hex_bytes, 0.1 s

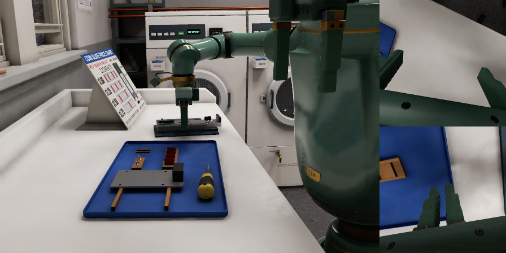R -20 290 1141, 1 100 0, -2 0 100, 10. L 150 69 531, 0 100 0, 25 0 -97, 110. Base. Camera 355, 0 25 97, 100 2 0

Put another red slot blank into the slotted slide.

85E70F8097FF800818E8E800800800800800800000800800800
